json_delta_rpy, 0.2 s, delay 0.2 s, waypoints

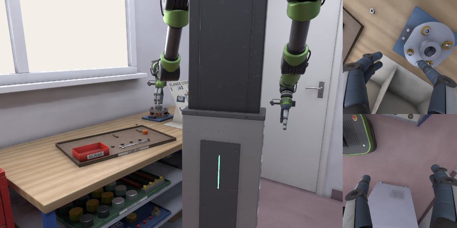R 600 -220 45, 0 0 -100, 100 0 0, 126, tips 0 -75 146, 12 74 147, -12 74 147. L 592 534 130, -16 -1 -99, 98 14 -16, 76, tips 0 48 146, 12 -45 147, -12 -45 147. Base. Camera -929 -129 436, 91 35 -23, 35 -94 -1

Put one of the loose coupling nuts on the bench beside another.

{"right": {"position": {"x": -0.2, "y": 0.1, "z": 0.1}}, "left": {"position": {"x": 11.2, "y": 22.5, "z": -2.4}, "rotation": {"roll": 0.8, "pitch": -2.3, "yaw": -3.0}, "grip": 0.44, "thumb": {"thumb_x": 0.0, "thumb_y": -11.0, "thumb_z": 0.0}, "index": {"index_x": 0.0, "index_y": 12.0, "index_z": 0.0}, "middle": {"middle_x": 0.0, "middle_y": 12.0, "middle_z": 0.0}}}
